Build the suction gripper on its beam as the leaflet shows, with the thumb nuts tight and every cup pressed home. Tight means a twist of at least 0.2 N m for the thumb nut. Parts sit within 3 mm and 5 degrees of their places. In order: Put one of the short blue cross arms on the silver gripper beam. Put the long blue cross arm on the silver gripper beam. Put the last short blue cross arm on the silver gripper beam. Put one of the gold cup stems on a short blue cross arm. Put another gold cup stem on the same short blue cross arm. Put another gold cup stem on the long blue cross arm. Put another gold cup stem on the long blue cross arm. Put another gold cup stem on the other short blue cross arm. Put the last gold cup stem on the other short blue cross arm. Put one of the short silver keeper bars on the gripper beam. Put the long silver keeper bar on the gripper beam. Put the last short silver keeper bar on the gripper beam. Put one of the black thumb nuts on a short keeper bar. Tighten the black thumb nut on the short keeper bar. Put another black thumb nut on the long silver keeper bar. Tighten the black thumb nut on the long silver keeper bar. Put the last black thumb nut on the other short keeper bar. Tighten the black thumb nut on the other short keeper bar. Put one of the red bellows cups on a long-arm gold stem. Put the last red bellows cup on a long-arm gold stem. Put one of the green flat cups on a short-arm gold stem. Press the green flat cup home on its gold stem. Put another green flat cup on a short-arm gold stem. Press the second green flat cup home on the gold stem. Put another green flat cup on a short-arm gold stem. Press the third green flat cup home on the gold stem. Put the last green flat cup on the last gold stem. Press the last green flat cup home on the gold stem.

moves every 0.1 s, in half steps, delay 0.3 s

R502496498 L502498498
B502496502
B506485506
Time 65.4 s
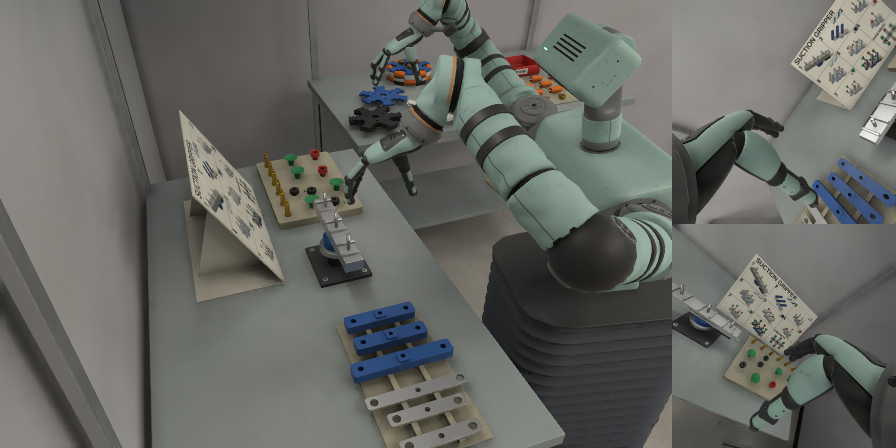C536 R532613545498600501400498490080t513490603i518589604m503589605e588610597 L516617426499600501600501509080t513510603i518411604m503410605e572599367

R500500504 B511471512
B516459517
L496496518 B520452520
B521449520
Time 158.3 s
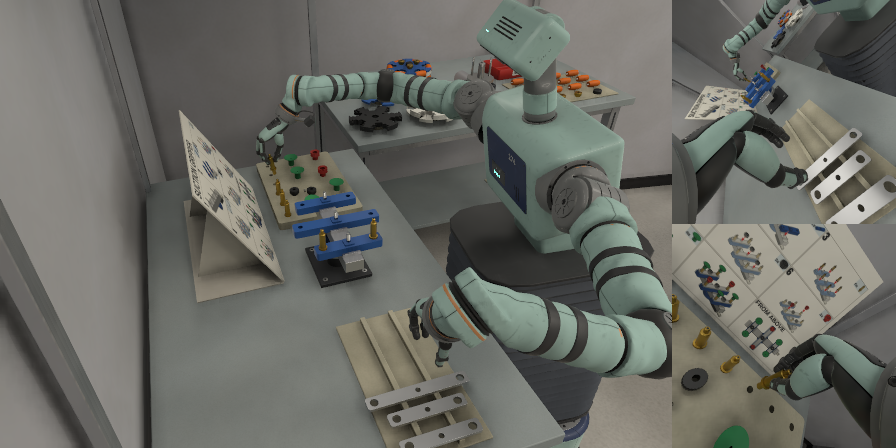C536 R451670565497600501405498468006t512532604i517552606m503549606e533641613 L532657384500600501531501405043t513489605i517433606m503432605e604641369

R511416476
R517428452t499500500m500498499
R524444429t500503499
R528464415t500505499 L502498500
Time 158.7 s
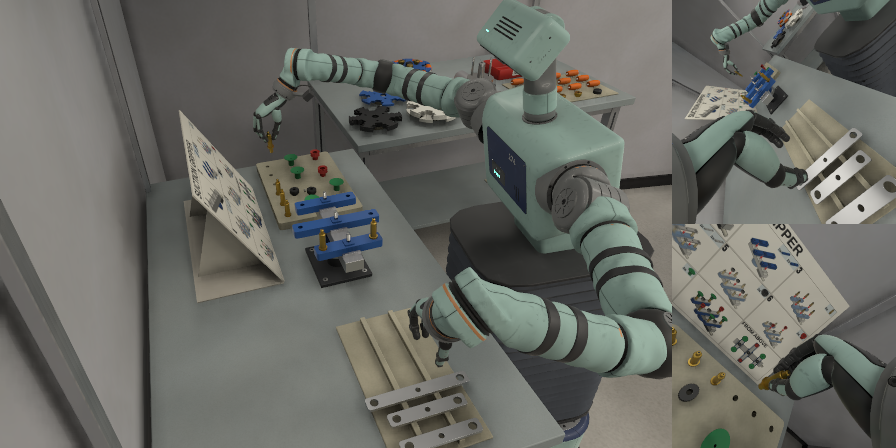C536 R452654563497600501405498468007t512530605i517550606m503548605e531635611 L532657384500600501531501405043t513489605i517433606m503432605e604641369

R530482407t501508498m501499500
R530490405
R528490405
R530492407
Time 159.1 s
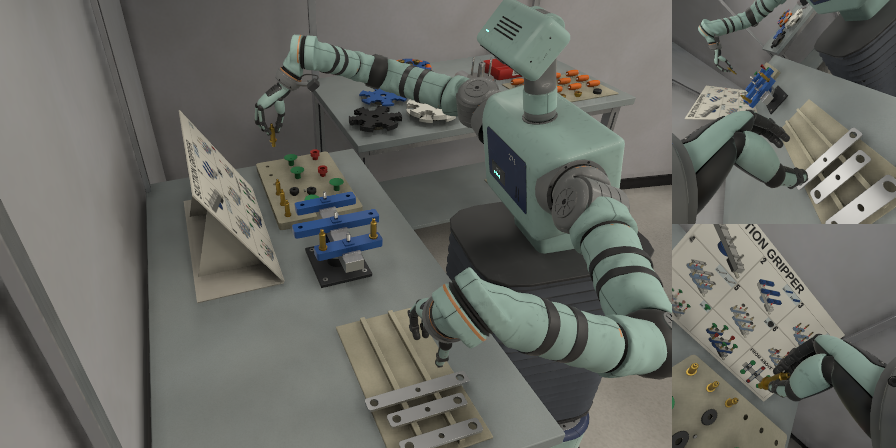C536 R457644547497600501405498468007t512529605i517549606m503548605e526629605 L532657384500600501531501405043t513489605i517433606m503432605e604641369

R532494407
R530494405
R529494403
R529494403
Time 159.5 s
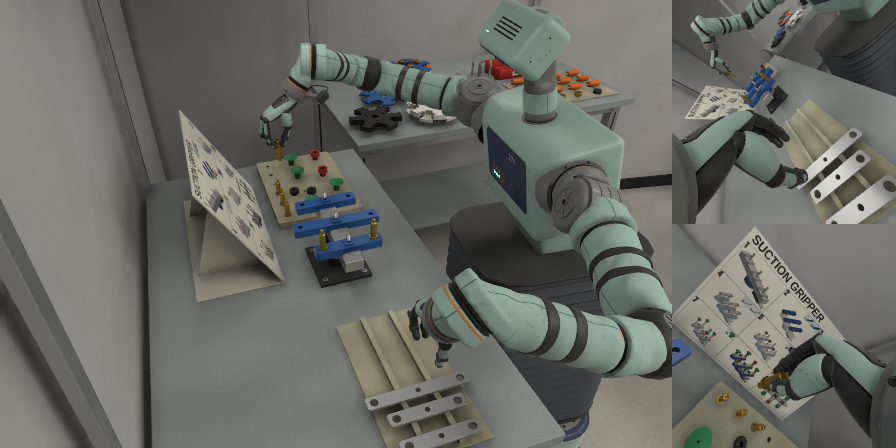C536 R463643525497600501405498468006t512530605i517550606m504548606e520626593 L532658384500600501531501405043t513489605i517433606m503432605e604641369

R532494405
R532494407
R532494409
R528498417
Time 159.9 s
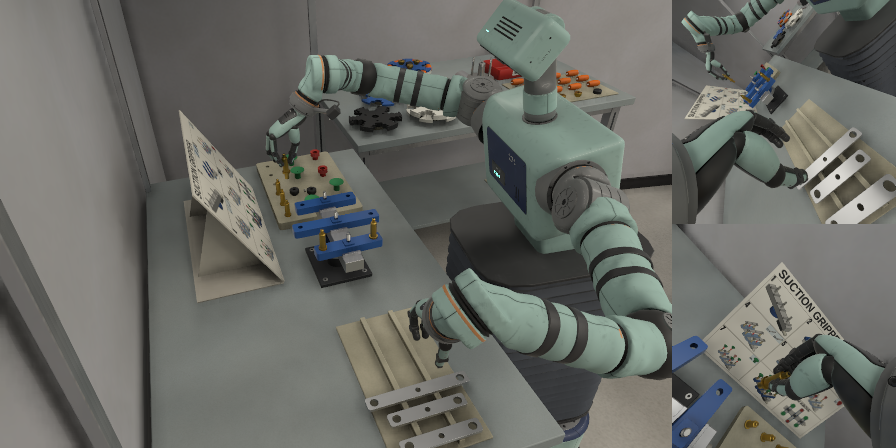C536 R469642500497600502405498468006t512530605i517550606m504548606e514622574 L532658384500600501531501405043t513489605i517433606m503432605e604641369

R524506427
R517522452e497520454
R509534476
R504536494
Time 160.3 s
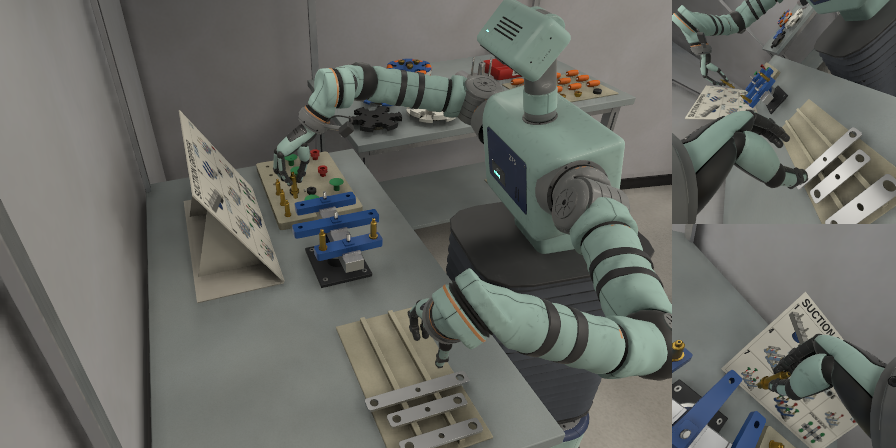C536 R475642483497600502405498468006t512530605i517550606m504548606e513619561 L532658384500600501531501405043t513489605i517433606m503432605e604641369

R502530502
R502524504
R504518502
R502512502
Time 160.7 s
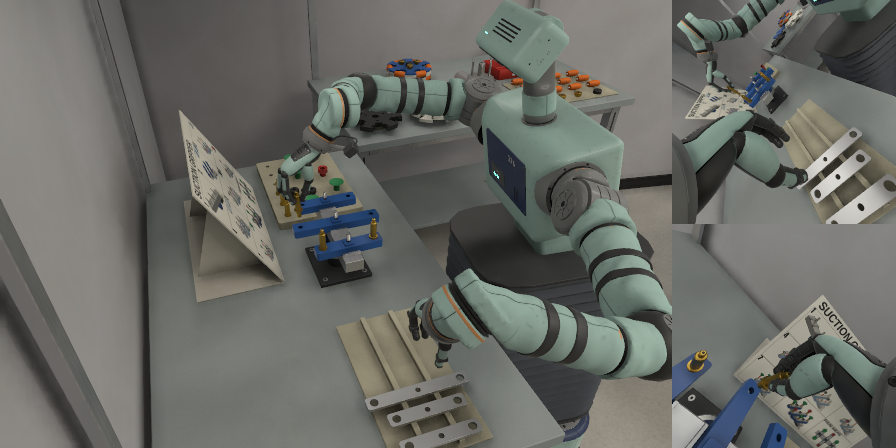C536 R476651478497600501405498468006t512530605i517550606m504548606e512624555 L532657384500600501531501405043t513489605i517433606m503432605e604641369

R500508502
R500504504
R502500504
hold
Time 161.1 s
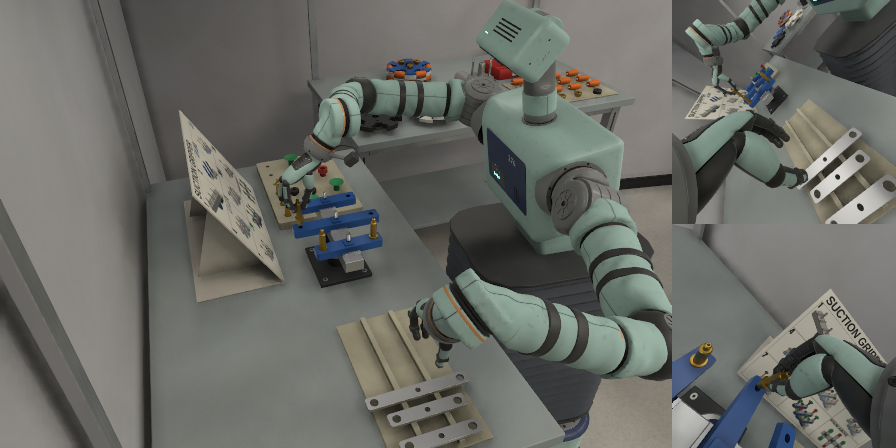C536 R476654478497600501405498468006t512530605i517550606m504548606e512626555 L532658384500600501531501405043t513489605i517433606m503432605e604641369

hold
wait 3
R504498504502500502500
R504500504502500504500
R504500504502500504500
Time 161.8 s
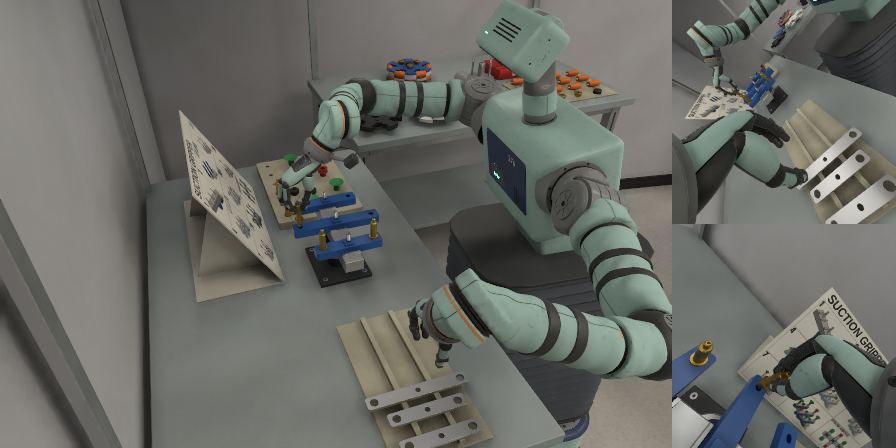C536 R476655478497600501405498468006t512530605i517550606m504548606e512627555 L532658384500600501531501405043t513489605i517433606m503432605e604641369

R504500504502500504500
R504498502
hold
hold
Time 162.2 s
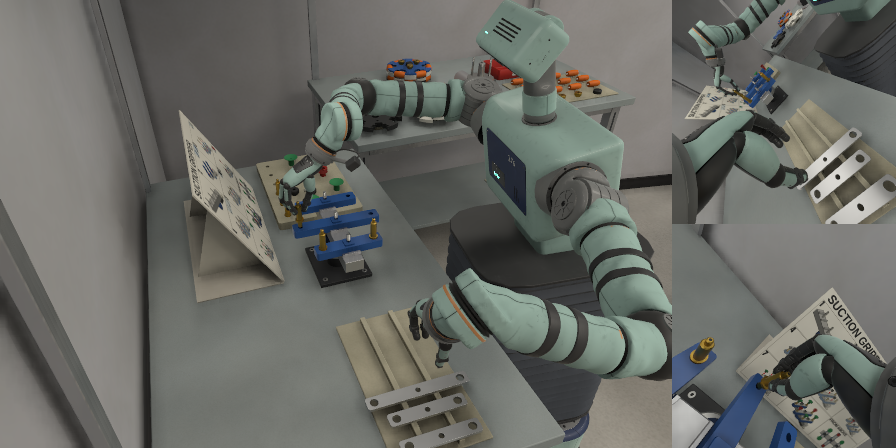C536 R476656478494600503405496468006t512530605i517550606m504548606e512627555 L532658384500600501531501405043t513489605i517433606m503432605e604641369

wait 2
R502498504500500502500
hold
R502496502
hold
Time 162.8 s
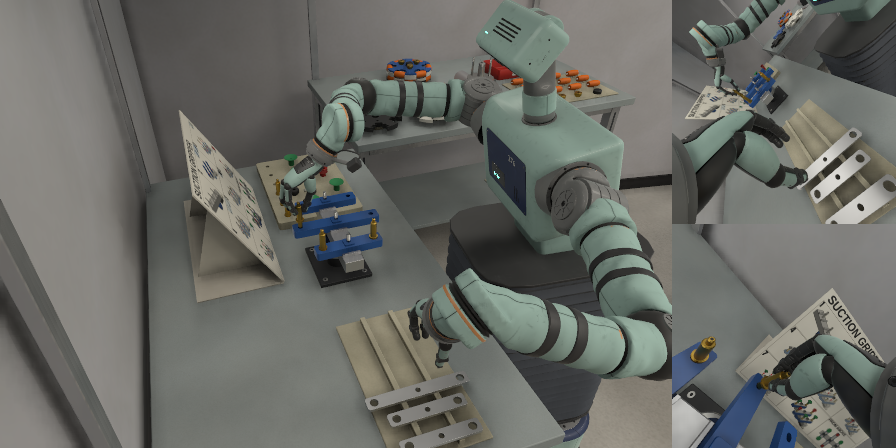C536 R476656478494600503405495468006t512530605i517550606m504548606e512627555 L532658384500600501531501405043t513489605i517433606m503432605e604641369

hold
R502498504
R502502504
R502504502
R502502500
R502502502
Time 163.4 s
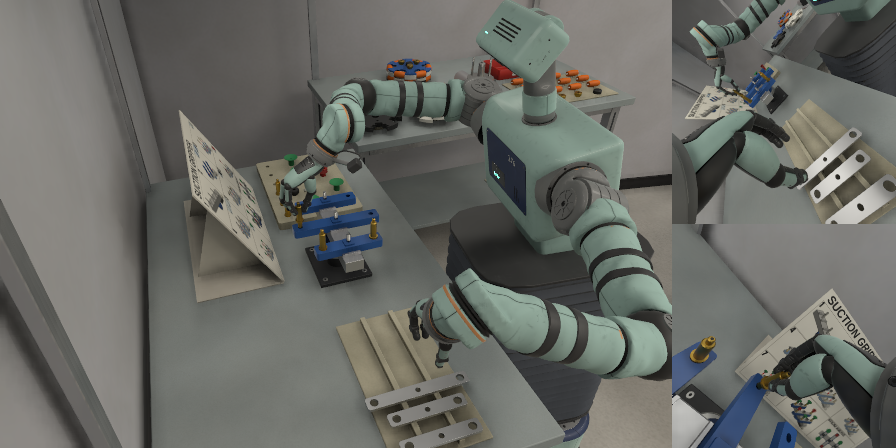C536 R476656478493600503405495468006t512530605i517550606m504548606e512627555 L532658384500600501531501405043t513489605i517433606m503432605e604641369

R502502502
R502500504
hold
hold
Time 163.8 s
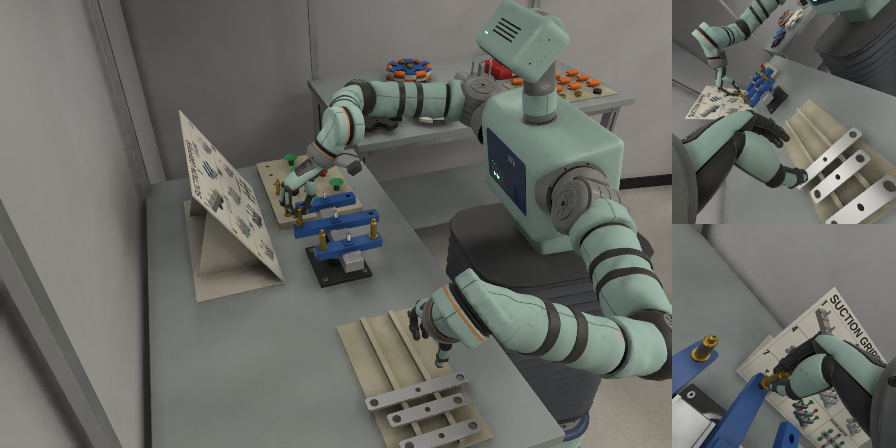C536 R476657478493600503405495468006t512530605i517550606m504548606e512628555 L532658384500600501531501405043t513489605i517433606m503432605e604641369

hold
R502500502
R502506502
R502508502
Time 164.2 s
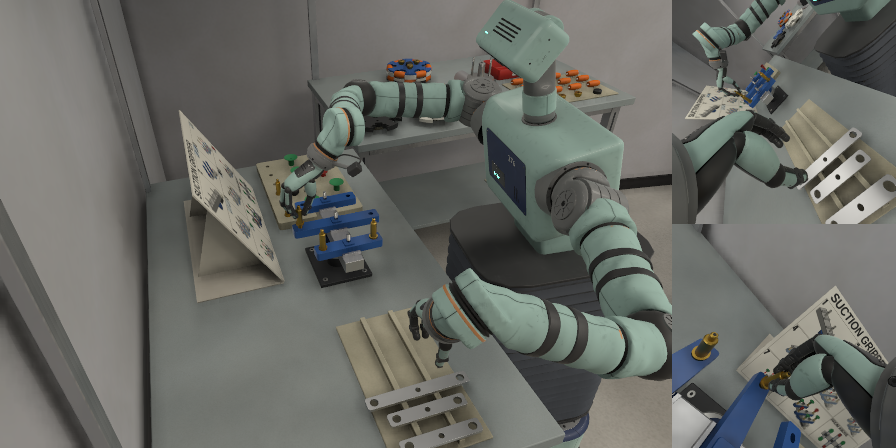C536 R476658478493600503405495468006t512530605i517550606m504548606e512628556 L532658384500600501531501405043t513489605i517433606m503432605e604641369

R502506502502500500500
hold
hold
hold
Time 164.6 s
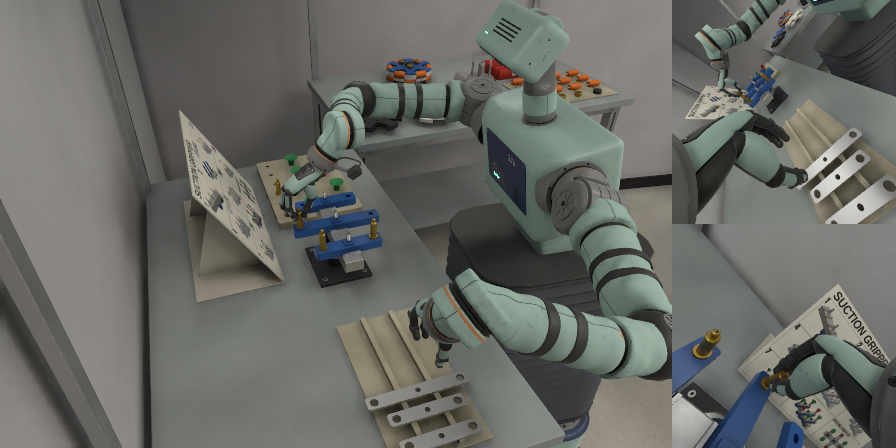C536 R476660478493600504405495468006t512530605i517550606m504548606e512629556 L532658384500600501531501405043t513489605i517433606m503432605e604641369

hold
hold
R502498504
hold
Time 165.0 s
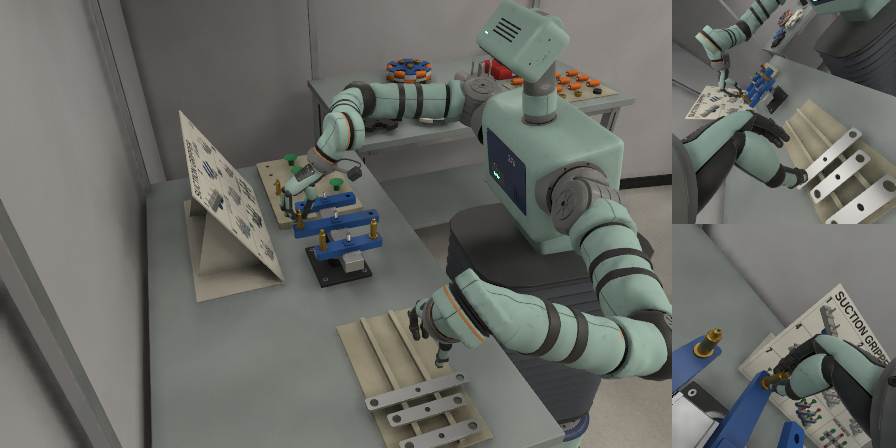C536 R476660478493600504405495468006t512530605i517550606m504548606e512629555 L532658384500600501531501405043t513489605i517433606m503432605e604641369

R502496504
hold
hold
Rt500501500i500498500m499499500
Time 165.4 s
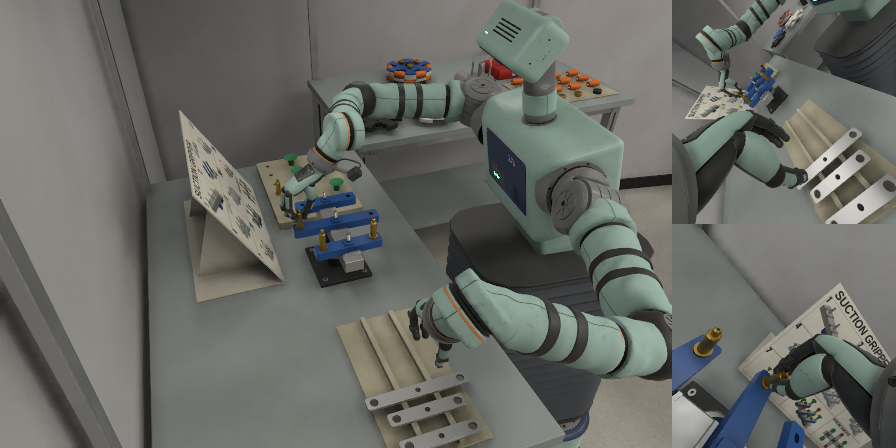C536 R476660478493600504405495468006t512530605i517550606m504548606e512629555 L532658384500600501531501405043t513489605i517433606m503432605e604641369

Rt500501500i500499500m499500500
Rt500499500i500501500m500501500
hold
Rt500498500i500502500m501502500
Rt500498500i500503500m501503500
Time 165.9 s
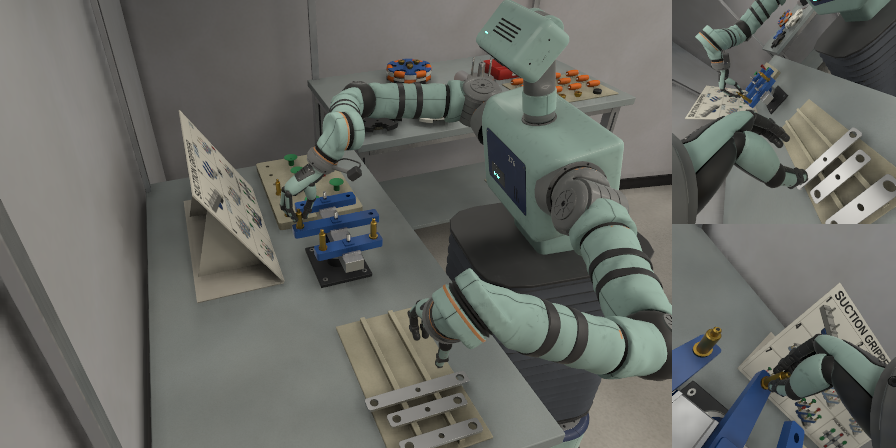C536 R476660478493600504405495468009t512529605i517551606m503549606e512629555 L532658384500600501531501405043t513489605i517433606m503432605e604641369

Rt500495500i500505500m500506500
Rt501491499i500508499m500509499
hold
R504492502
R504484502t500498500m499501500
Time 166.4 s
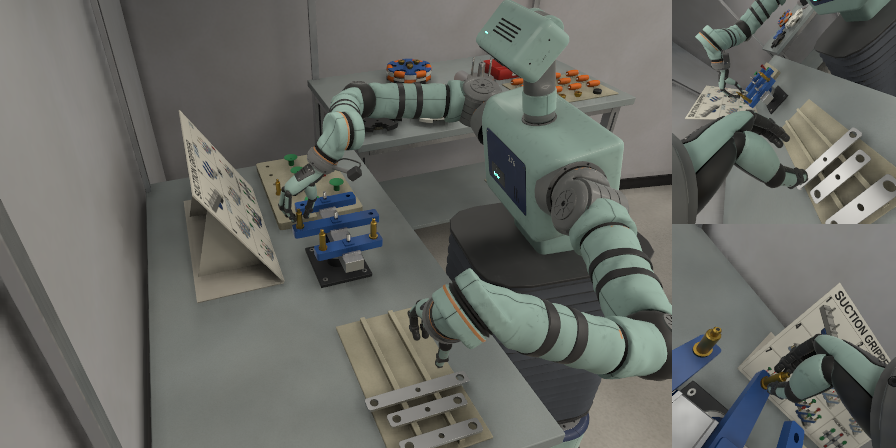C536 R476660478493600504405495468019t512524605i517556606m504555606e512629555 L532658384500600501531501405043t513489605i517433606m503432605e604641369

R502470504
R500456504
R500444506
R498438516
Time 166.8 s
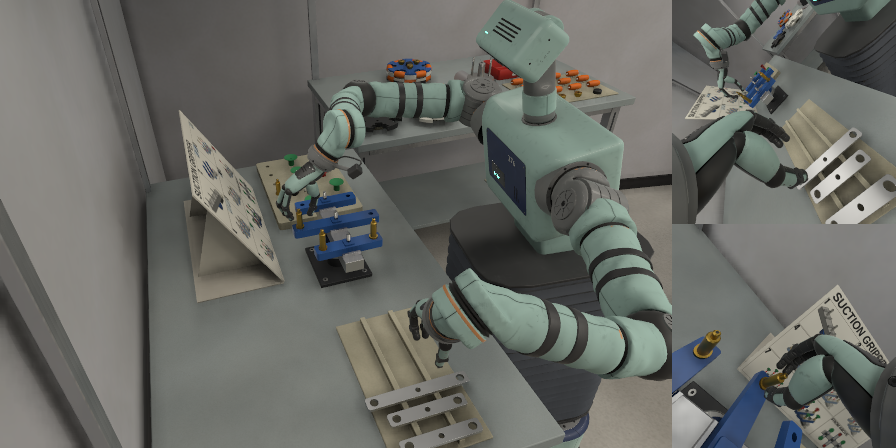C536 R476658478493600504405495468028t513519604i517560605m504560605e512628555 L532658384500600501531501405043t513489605i517433606m503432605e604641369

R491452546498500500500
R484472576
R478490593
R475502597500500498500
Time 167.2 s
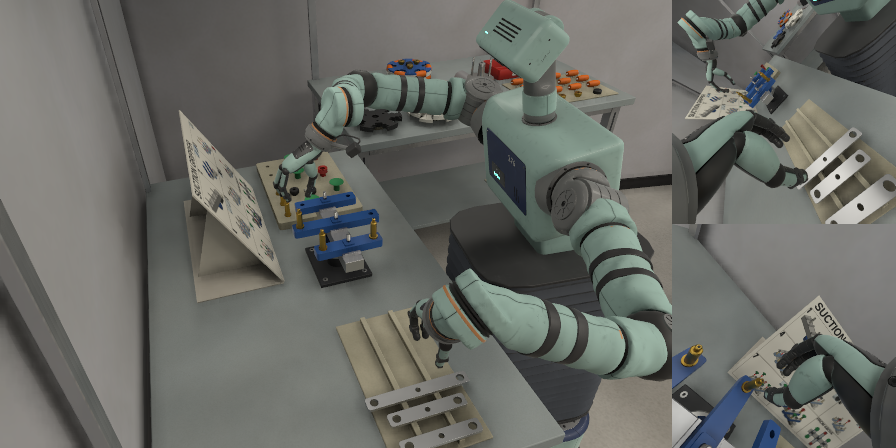C536 R476647481493600504405495468028t513519604i517560605m503559605e513622556 L532658383500600502531501405043t513489605i517433606m503432605e604641369

R473506597500500496500
R475508597
R477510597500500498500
R477510597
